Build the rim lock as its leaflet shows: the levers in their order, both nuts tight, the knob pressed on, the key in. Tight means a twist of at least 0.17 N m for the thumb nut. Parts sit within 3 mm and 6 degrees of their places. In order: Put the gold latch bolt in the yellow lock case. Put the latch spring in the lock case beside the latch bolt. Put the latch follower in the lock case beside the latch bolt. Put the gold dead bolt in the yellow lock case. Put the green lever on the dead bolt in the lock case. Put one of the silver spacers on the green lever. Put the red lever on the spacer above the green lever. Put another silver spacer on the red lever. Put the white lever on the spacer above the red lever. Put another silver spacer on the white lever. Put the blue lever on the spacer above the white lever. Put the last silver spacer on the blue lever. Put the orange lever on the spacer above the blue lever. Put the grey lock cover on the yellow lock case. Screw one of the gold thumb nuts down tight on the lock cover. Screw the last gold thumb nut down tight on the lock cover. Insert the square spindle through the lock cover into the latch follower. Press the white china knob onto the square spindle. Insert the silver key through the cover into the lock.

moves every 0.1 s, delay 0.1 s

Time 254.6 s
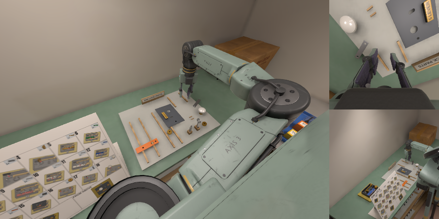C548 R532613381500600500400500507033e560550295 E470548

R529501510500519500500
R528501510500518500500
R529501511500518500500
R528503510500518499500
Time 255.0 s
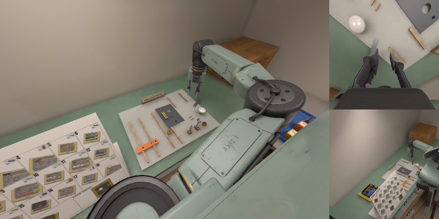C548 R544614385499600499406499534030e559551296 E470548

R525506508501516499500
R520510506501514499503
R514515504500510500500
R509520503500507500500
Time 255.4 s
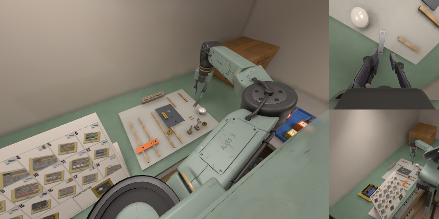C548 R552618388500600500415500552033e559554298 E470548

R505522502500506500495
R504520500500505500500
R502511500
R501504500
